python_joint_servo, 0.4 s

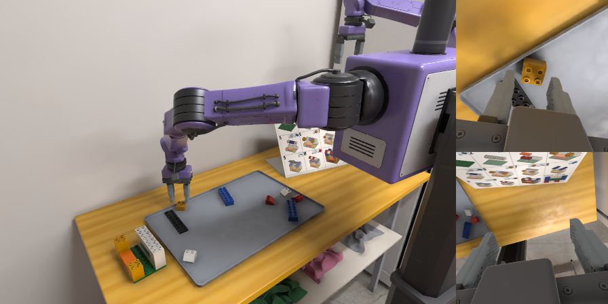R joints 127 54 75 93 65 131 172, 496 -279 474, 0 0 -100, 0 -100 0, 94. L joints 86 58 57 72 -63 -65 -3, 518 450 51, -1 1 -100, -54 -84 0, 43. Torso joints 844. Base. Camera -330 700 640, 80 -42 -43, -47 -88 -2
right.servo_j([2.215, 0.935, 1.316, 1.630, 1.127, 2.292, 3.001])
right.gripper.move(0.094)
left.servo_j([1.493, 1.009, 0.998, 1.261, -1.092, -1.129, -0.051])
left.gripper.move(0.043)
torso.move(0.844)
base.move(0.000, 0.000, 0.000)

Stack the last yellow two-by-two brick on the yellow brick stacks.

right.servo_j([2.214, 0.935, 1.316, 1.628, 1.127, 2.292, 3.000])
left.servo_j([1.482, 0.993, 0.998, 1.247, -1.090, -1.114, -0.060])
left.gripper.move(0.044)
